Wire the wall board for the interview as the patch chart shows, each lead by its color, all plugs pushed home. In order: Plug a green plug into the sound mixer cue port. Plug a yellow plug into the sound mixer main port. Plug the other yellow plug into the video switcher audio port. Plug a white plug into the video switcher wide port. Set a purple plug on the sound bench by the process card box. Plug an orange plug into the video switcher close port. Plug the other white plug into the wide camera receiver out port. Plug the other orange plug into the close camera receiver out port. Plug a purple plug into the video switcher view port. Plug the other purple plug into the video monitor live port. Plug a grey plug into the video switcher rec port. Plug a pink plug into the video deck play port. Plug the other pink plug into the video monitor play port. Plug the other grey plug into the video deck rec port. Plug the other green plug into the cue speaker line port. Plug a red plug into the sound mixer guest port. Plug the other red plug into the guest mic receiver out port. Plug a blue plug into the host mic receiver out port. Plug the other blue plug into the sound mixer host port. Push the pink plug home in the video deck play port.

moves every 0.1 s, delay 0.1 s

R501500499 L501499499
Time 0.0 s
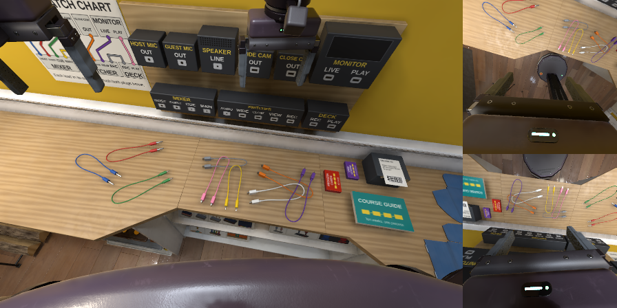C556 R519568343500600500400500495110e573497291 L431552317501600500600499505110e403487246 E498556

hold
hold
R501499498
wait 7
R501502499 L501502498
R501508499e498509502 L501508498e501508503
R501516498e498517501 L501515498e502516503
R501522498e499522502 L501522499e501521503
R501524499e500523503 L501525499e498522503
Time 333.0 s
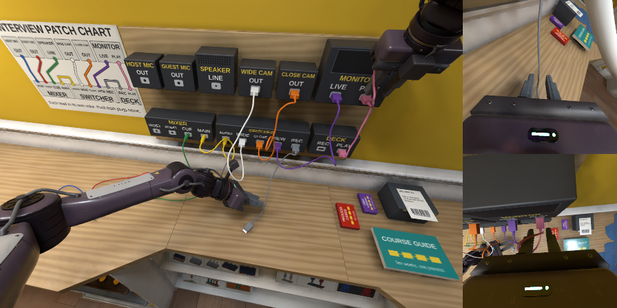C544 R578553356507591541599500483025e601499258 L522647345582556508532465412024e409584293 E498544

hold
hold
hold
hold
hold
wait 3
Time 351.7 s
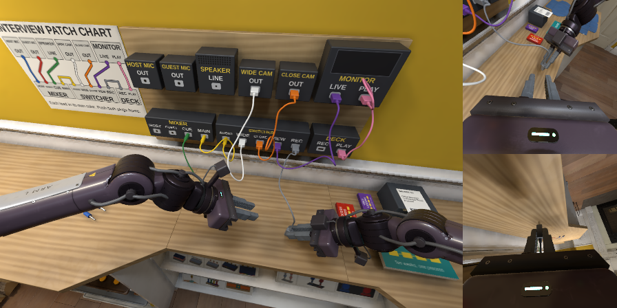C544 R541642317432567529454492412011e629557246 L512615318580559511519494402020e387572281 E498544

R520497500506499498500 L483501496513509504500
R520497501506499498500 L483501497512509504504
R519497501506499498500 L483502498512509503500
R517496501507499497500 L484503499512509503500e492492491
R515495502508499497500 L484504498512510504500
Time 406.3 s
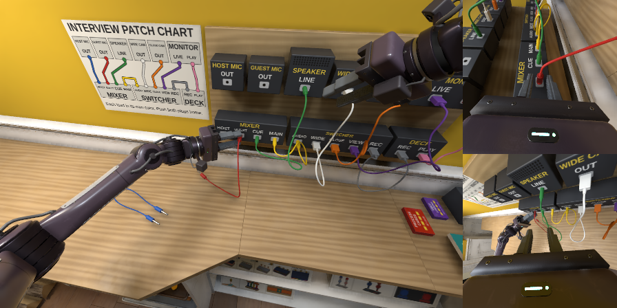C544 R548550344456571555586552502030e624540263 L505605379592507538491600502027e405594283 E498544

L499500498
hold
hold
L496499496
L490499493
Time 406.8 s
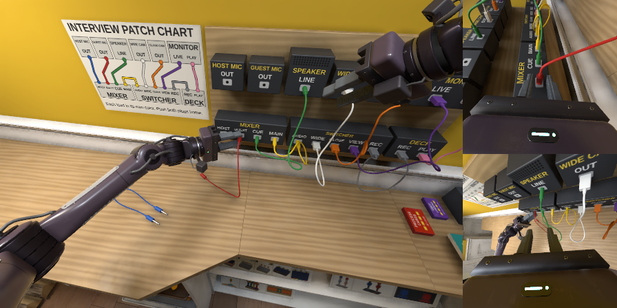C544 R548550344456571555586552502030e624540263 L505605379592507538491600503027e405595283 E498544

L484499491
L482499491
L478501490499499503500
L474506489498497508500
L476511490498495511500
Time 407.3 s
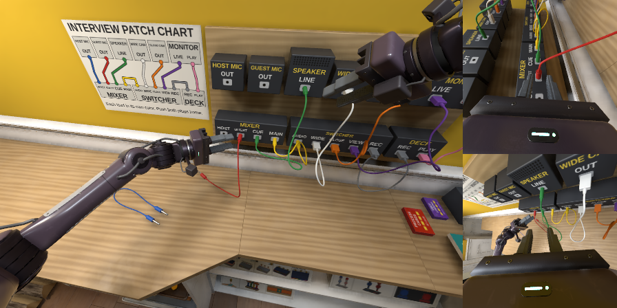C544 R548550344456571555586552502030e624540263 L497605375592509539489599502027e398594278 E498544

L483514493498494513500
L490516494497495514500
L492515495497495514504
L491515495497494514500
L490514496498494514500
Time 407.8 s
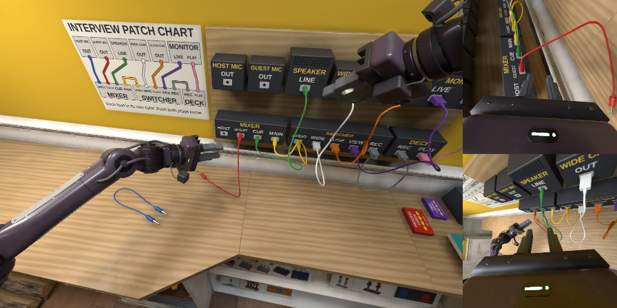C544 R548550344456571555586552502030e624540263 L488613371582533547466594495027e391589274 E498544

L490513495498494514500
L490514494497494514500
L490514495497494514500
L490514496497494514500
L490514495497494514500
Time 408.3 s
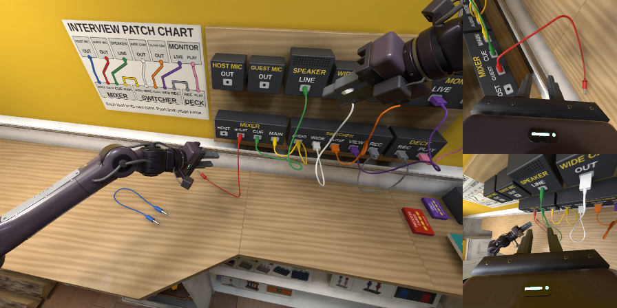C544 R548550344456571555586551502030e624540263 L483621369564555553443581485031e389586275 E498544

L489514495497494514503
L489514495497494514500
L490514495497495514500
L490514498497495514500
L490514501497494515503
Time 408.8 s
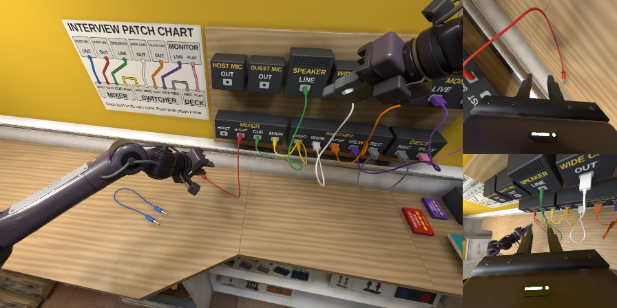C544 R548550344456571555586551502030e624540263 L477630367541572555426562474031e391584279 E498544

L492515505497494515497
L493515507497494514500
L493515509498494514500
L492515509498494514507
L492514509497494514500
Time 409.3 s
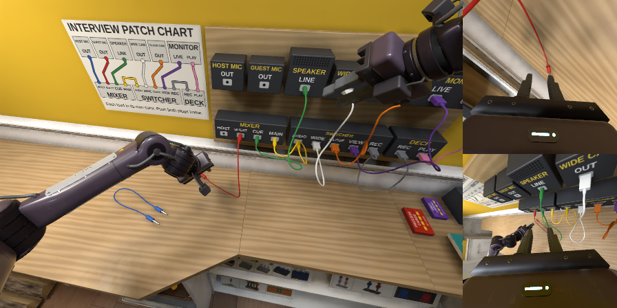C544 R548550344456571555586551502030e624540263 L473638370513583554416538462031e401583289 E498544

L493514508497494514500
L493514508497494514500
L492513509498494514500
L493516513498494514504
L495522517498495512500
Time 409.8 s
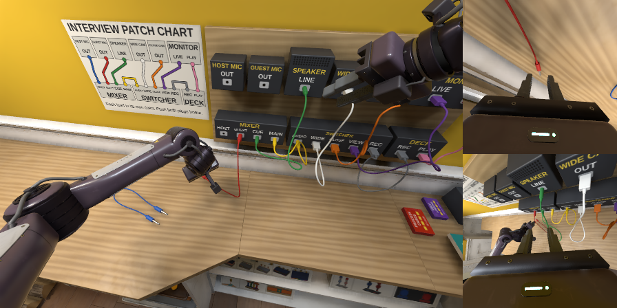C544 R548550344456571555586551502030e624540263 L469647376485586549414513451031e417582298 E498544

L497522517498497508497
L499517515500498504500
L500509509
L499503503
hold
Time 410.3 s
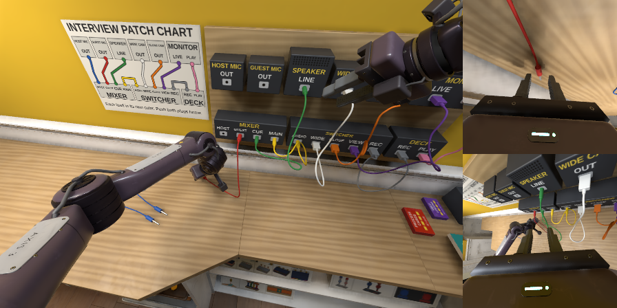C544 R548550344456571555586552502030e623539263 L468657384470584546416500446035e432582301 E498544

L499499498500500500500
hold
hold
hold
hold
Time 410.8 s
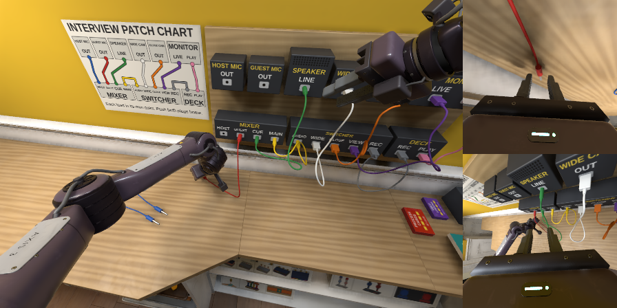C544 R548550344456571555586552502030e623540263 L468657384470584546416500446032e432582302 E498544

L499500499500500500503
L499502499
L500503499500499500500
L500504499500499500496
L500505499500499500500
L500505499
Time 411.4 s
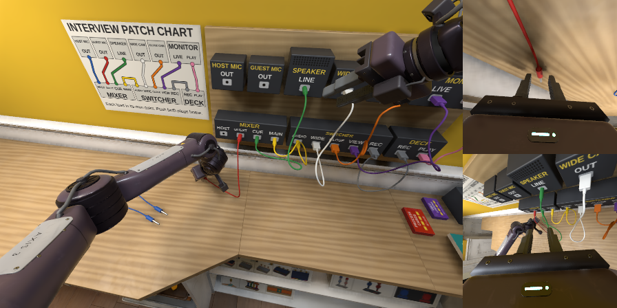C544 R548550344456571555586552502030e623540263 L468658385470584545417500445035e434582302 E498544

L500504499500499500500
L499503499
L499502499
L499502499
L499502499
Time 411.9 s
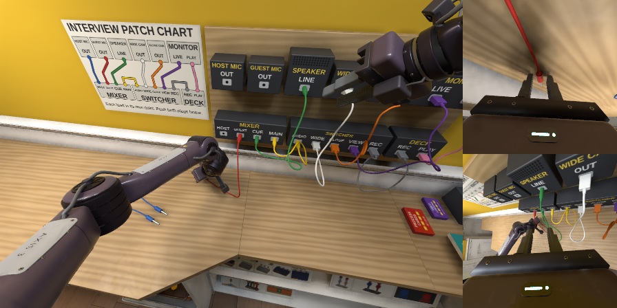C544 R548550344456571555586552502030e623539263 L468661385469584545417500444028e435583301 E498544

hold
hold
L499498498500500499472
hold
hold
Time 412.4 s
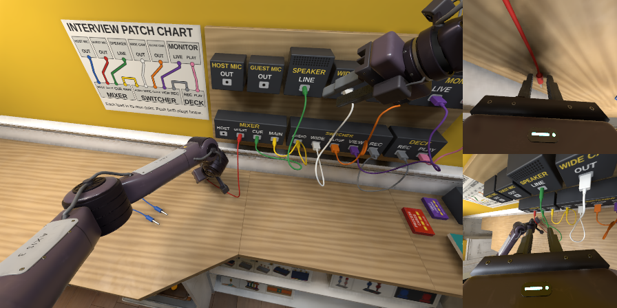C544 R548550344456571555586552502030e623539263 L468662385469584545417500444028e435583301 E498544

hold
hold
hold
hold
hold
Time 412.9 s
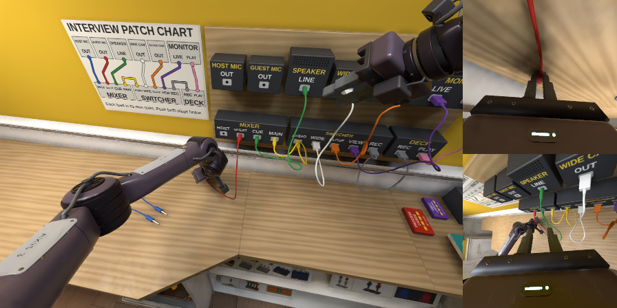C544 R548550344456571555586552502030e623540263 L468662385470584545417500444012e435583301 E498544

hold
hold
hold
hold
hold
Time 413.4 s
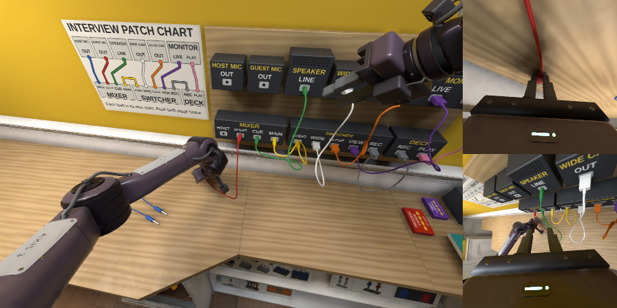C544 R548550344456571555586552502030e623540263 L468662385470584545417500444012e435583301 E498544

hold
L498493494
L498486488
L498478482501503497500
L498473478501506494500
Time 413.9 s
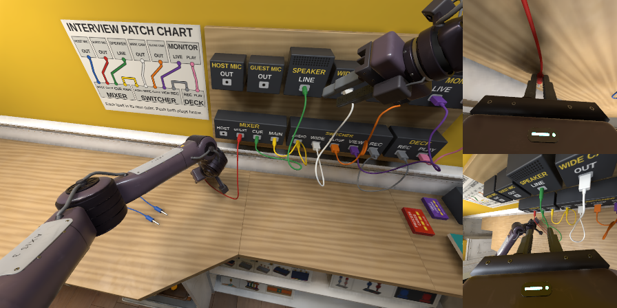C544 R548550344456571555586552502030e623540263 L468659383470584545417500444012e432583301 E498544

L499473480501508491500
L502476483502509489500
L504478485502509489500
L504479487502510489500
L504480487502511489500
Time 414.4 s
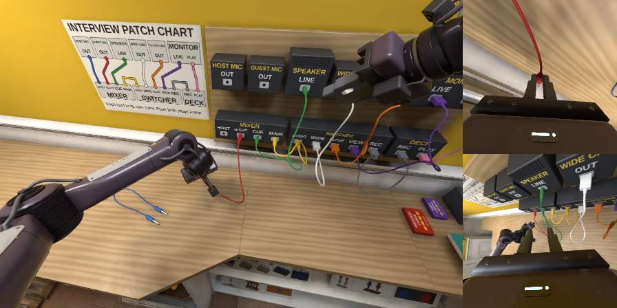C544 R548550344456571555586552503030e624540263 L469645373491585551411516457012e412582295 E498544

L503479486502510489500
L503478486502510489500
L503478486502510489500
L503479485502510489500
L504478485502510489500
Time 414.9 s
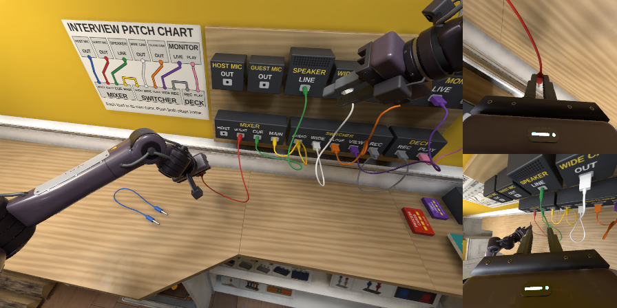C544 R548550344456571555586552502030e624540263 L471634366518582554410536476012e396580286 E498544

L506474485503510489500
L508470486503510489500
L512465489502508491500e491490495
L516462492501507493500
L519460494501506495500
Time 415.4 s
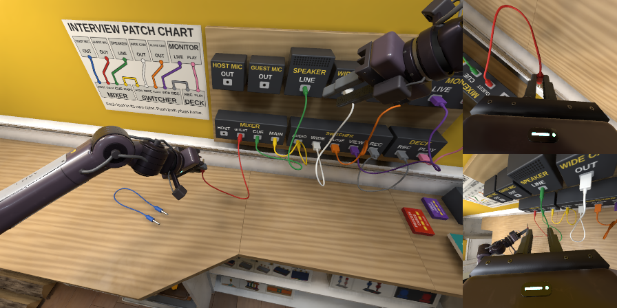C544 R548550344456571555586551502030e624540263 L476618359543574552416554493012e387577278 E498544

L520460495501505495500
L519460495501504495500
L518460494501504495500
L518459494501505495500
L519460494501505495500
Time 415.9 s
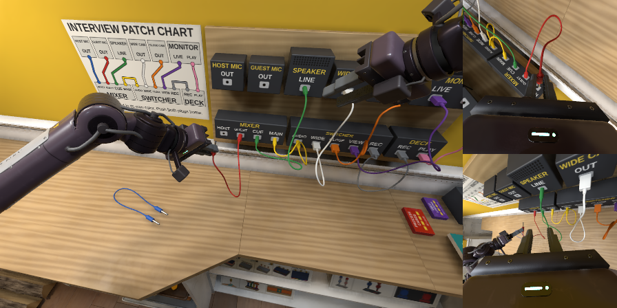C544 R548550344456571555586551502030e624540263 L486597357555568549421562502012e389572283 E498544

L519461495501504495500
L520462495501504495500
L522463496501504495500
L524464499501504496500
L528468505
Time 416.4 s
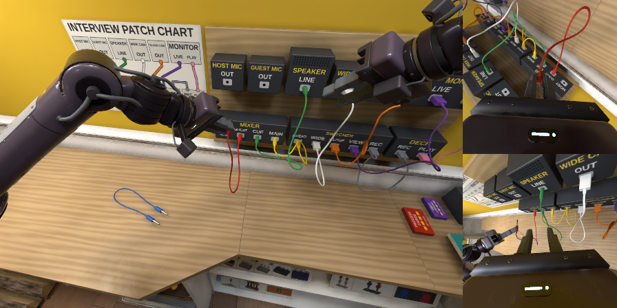C544 R548550344456571555586551502030e624540263 L498576354565561545428569510012e395565290 E498544

L531473510500501499500
L531477515
L527480518
L518487518
L510493516
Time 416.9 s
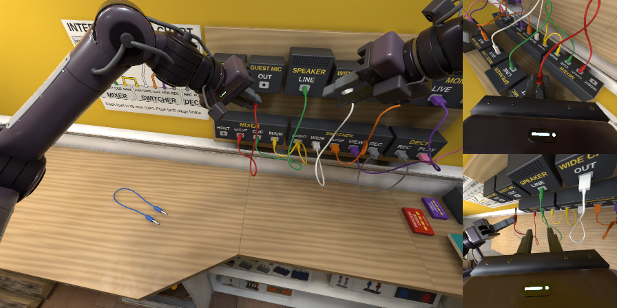C544 R548550344456571555586552502030e623540263 L514561361567560543430570512012e411556301 E498544

L503496508
L499498501
hold
hold
hold
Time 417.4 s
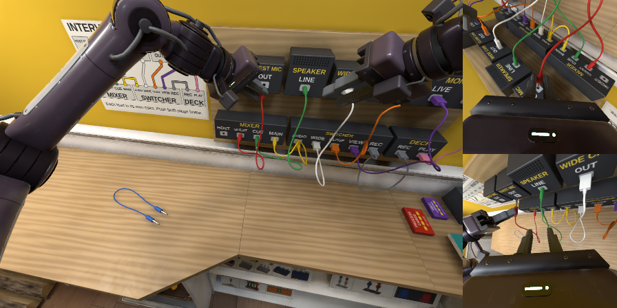C544 R548550344456571555586551502030e624539263 L517560366567560544430570512012e415554303 E498544

hold
L500500501
L500500502
L499499503
L499499503
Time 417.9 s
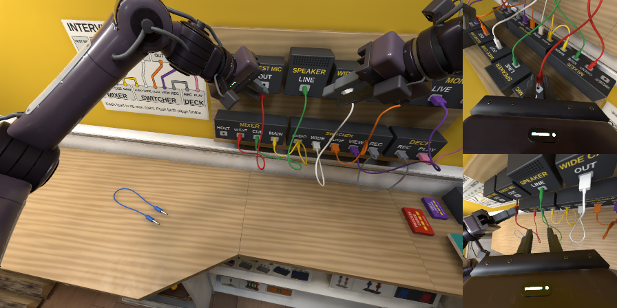C544 R548550344456571555586552502030e624540263 L517560367567560544430570512012e415554303 E498544

L500499502500501499500
L500499502
L499499502
L499499501
L499499500
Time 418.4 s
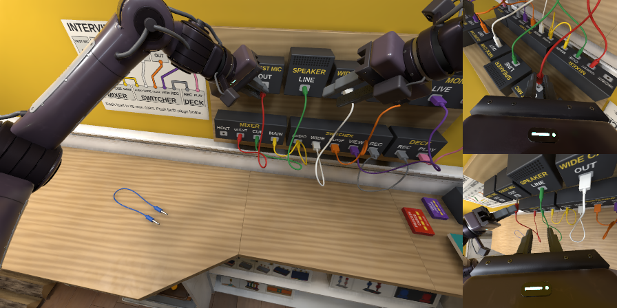C544 R548550344456571555586552502030e624540263 L517560369568559543430571512012e416553303 E498544

L499499501
L499499501
L499500501
L500500501
L500500501
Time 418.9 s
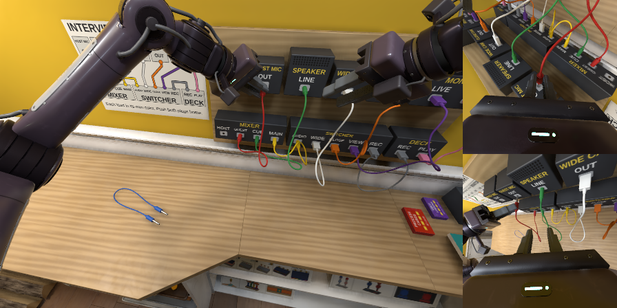C544 R548550344456571555586552502030e624540263 L517560370568559543431571512012e416553303 E498544

L500500501
L500500501
L500500501
L500500501
hold
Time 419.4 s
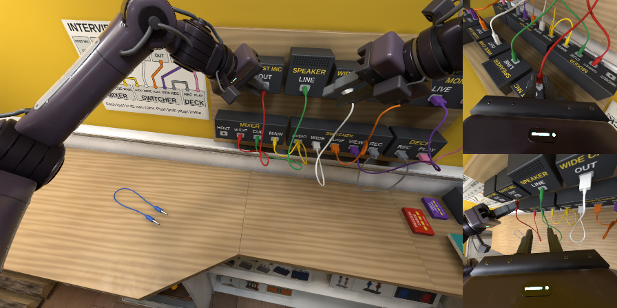C544 R548550344456571555586551502030e624540263 L518560371568559543430571512012e417553304 E498544

hold
L499500500
L499500501
L500500502
L500500502
L500500502
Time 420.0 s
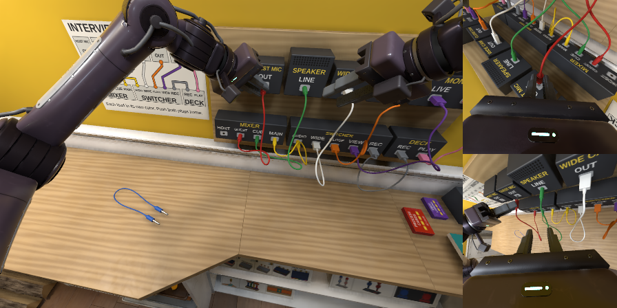C544 R548550344456571555586552502030e624540263 L518560372568559543430571512012e418553304 E498544

L500500502
L499500502
L499500502
L499500502
L500500503
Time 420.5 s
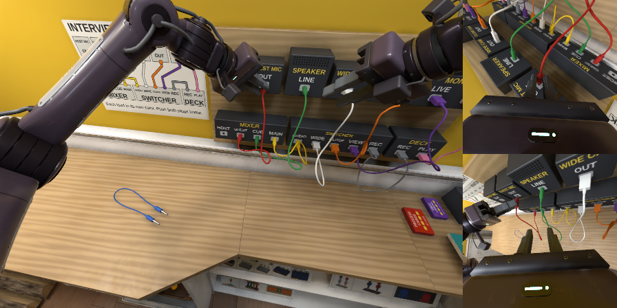C544 R548550344456571555586552502030e624540263 L518560373568559543430571512012e418552304 E498544

hold
L500501504
hold
L500501505
L501500506
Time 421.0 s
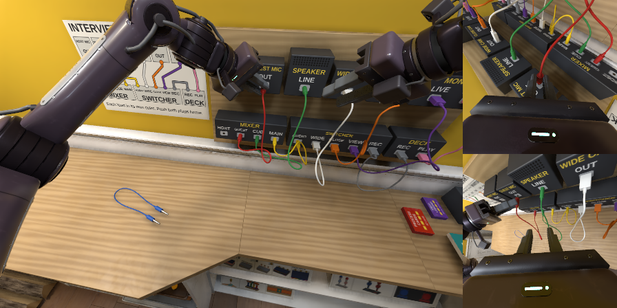C544 R548550344456571555586551503030e624540264 L518560374568559542430571513012e419552305 E498544

L501501506
L501501506
L500501505
L500500505
L500500505
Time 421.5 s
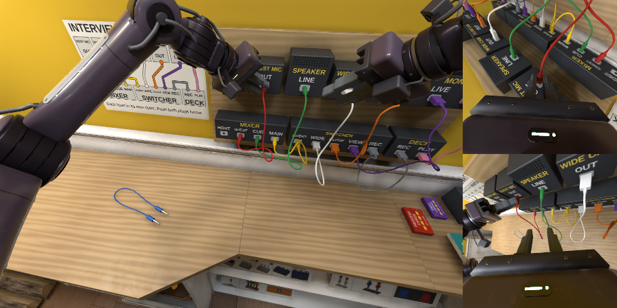C544 R548550344456571555586551502030e624540264 L519560376568559542431571513012e420552305 E498544

L500500505
L501500505
L501500505
L500500505
L500500505
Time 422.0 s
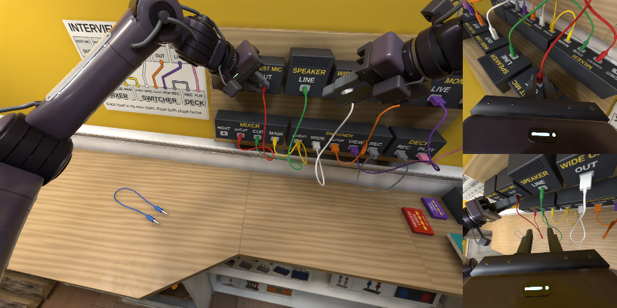C544 R548550344456571555586551502030e624540264 L519560377568560542430571512012e421551305 E498544

L501500506
L501500507
L501500508
L501500509
hold
